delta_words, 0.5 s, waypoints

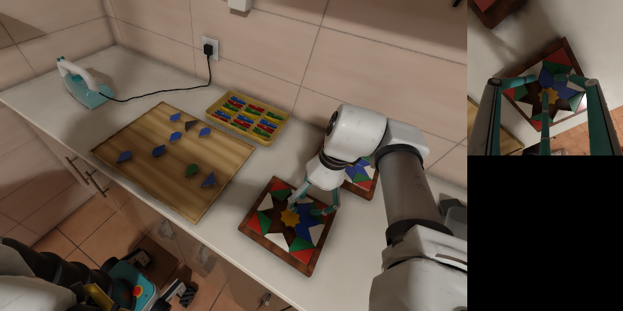R 225 549 289, 0 100 0, -10 0 -99, 43, tips 0 -28 199, 25 14 200, -24 14 199. Base. Camera 598, 4 76 64, 100 -5 0

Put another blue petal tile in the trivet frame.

R left 5 up 9 away 5 tipaway 0 open 5t500497500i502501500m497502500 B500500500
